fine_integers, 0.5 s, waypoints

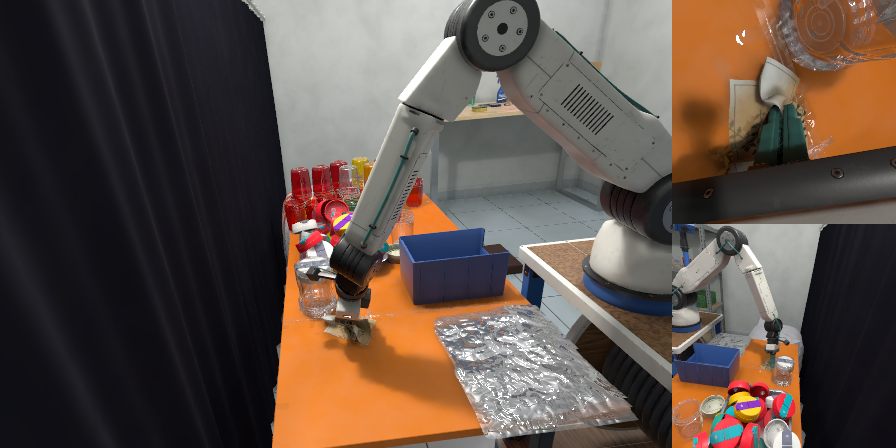R 799 -170 20, 12 -43 -90, -21 -89 40, 2. Camera 833 556 564, -4 -92 -39, -99 8 -8
79914,-16958,1988,26923,-2580,2279,192

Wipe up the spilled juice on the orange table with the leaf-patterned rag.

78470,-17651,1985,26789,-3334,1996,156
